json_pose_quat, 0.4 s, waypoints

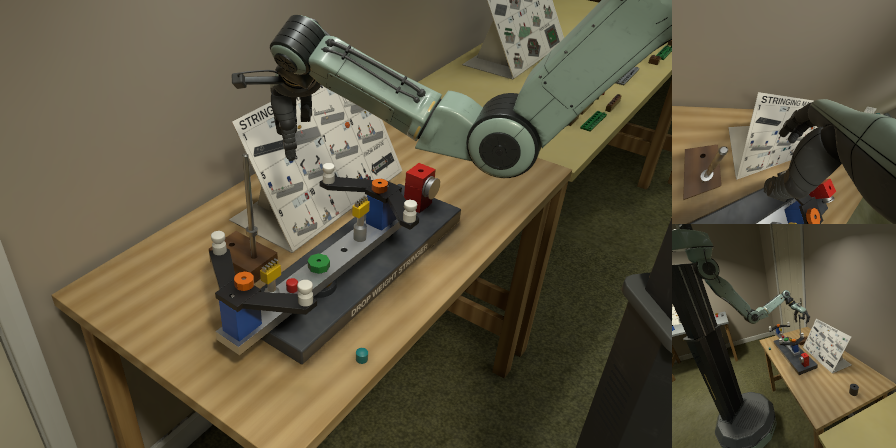R 513 455 281, 1 -2 -100, 100 -6 1, 75, tips 19 9 149, 31 103 150, 8 103 150, -14 49 79. Base. Camera -588 579 895, 79 -16 -59, -19 -98 1
{"arm": {"position": [0.513, 0.455, 0.281], "rotation": [0.009, 0.728, 0.685, -0.004], "gripper": 0.075, "thumb": [0.019, 0.009, 0.149], "index": [0.031, 0.103, 0.150], "middle": [0.008, 0.103, 0.150], "ring": [-0.014, 0.049, 0.079]}, "base": [0.000, 0.000, 0.000]}

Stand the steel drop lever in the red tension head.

{"arm": {"position": [0.479, 0.540, 0.307], "rotation": [0.001, 0.628, 0.778, -0.002], "gripper": 0.076, "thumb": [0.019, 0.008, 0.149], "index": [0.031, 0.104, 0.150]}}
